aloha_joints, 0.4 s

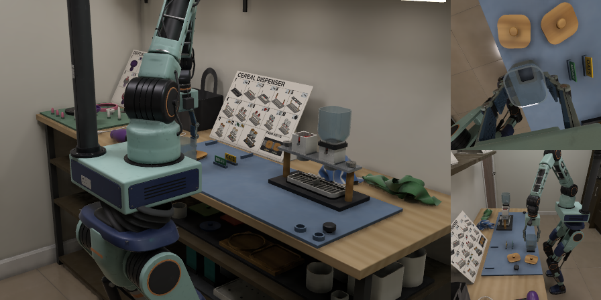R joints -31 37 19 106 -18 40 -27, 366 345 109, 0 0 -100, 100 -5 0, 77. Torso joints 390. Base. Camera -707 -1142 669, 62 73 -30, 76 -64 1
[-0.537, 0.638, 0.338, 1.851, -0.318, 0.704, -0.466, 0.56, 0.390, 0.000, 0.000, 0.000]

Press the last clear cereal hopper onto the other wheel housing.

[-0.528, 0.621, 0.347, 1.852, -0.310, 0.719, -0.474, 0.49, 0.390, 0.000, 0.000, 0.000]
